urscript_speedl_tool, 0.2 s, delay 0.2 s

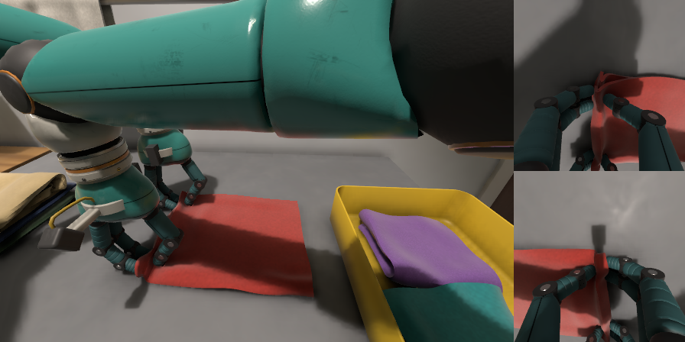R -152 263 205, 10 99 0, -99 10 7, 10, tips 0 -13 141, 12 14 144, -12 14 144. L -148 263 340, 10 100 0, 99 -10 -6, 11, tips 0 14 142, 12 -15 144, -12 -15 144. Base. Head 4 30. Camera 1059, 0 50 87, 100 0 0

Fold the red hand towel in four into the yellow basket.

speedl(in_tool([0.000, -0.010, 0.008, 0.05, 0.03, -0.01]), a=5) # right
rq_move(255) # right
set_thumb([0.000, 0.005, -0.001]) # right
set_index([0.000, -0.006, 0.002]) # right
set_middle([0.000, -0.005, 0.002]) # right
speedl(in_tool([-0.004, 0.012, 0.004, 0.00, 0.00, 0.00]), a=5) # left
rq_move(255) # left
set_thumb([0.000, -0.012, -0.006]) # left
set_index([0.000, 0.010, -0.001]) # left
set_middle([0.000, 0.010, -0.004]) # left
set_base([0.000, 0.000, 0.00])
set_head([0.00, 0.00])
